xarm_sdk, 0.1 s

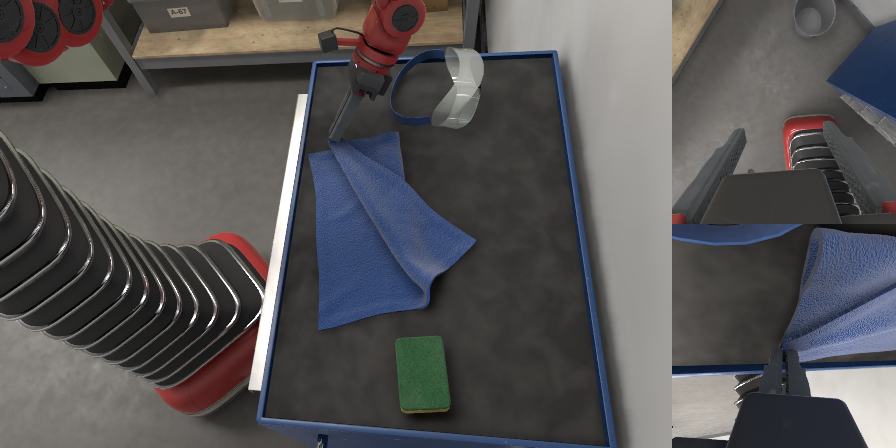R 451 -319 32, -58 11 -81, -50 -83 25, 2. L 655 169 211, 0 0 -100, 0 -100 0, 80. Camera 174 -816 719, 20 45 -87, 76 -63 -15
right.set_servo_cartesian([451.2, -319.3, 31.6, 162.9, 32.1, -40.6])
right.set_gripper_position(25)
left.set_servo_cartesian([654.6, 169.3, 211.1, -180.0, 0.1, 0.0])
left.set_gripper_position(850)

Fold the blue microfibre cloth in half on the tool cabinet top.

right.set_servo_cartesian([451.7, -320.6, 44.2, 160.5, 31.8, -40.3])
right.set_gripper_position(2)
left.set_servo_cartesian([654.5, 169.5, 211.1, -180.0, 0.1, 0.0])
